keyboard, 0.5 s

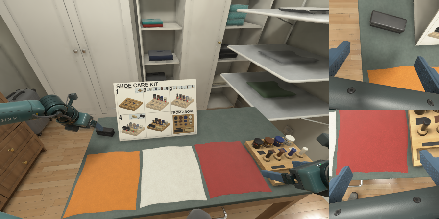R 369 423 237, -15 79 60, 97 0 25, 110. L -341 459 457, 6 89 45, 99 0 -14, 105. Base. Head 12 38. Camera 1438, 0 62 79, 100 0 0

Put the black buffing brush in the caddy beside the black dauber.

L> d7 f45 w48 e1 z3
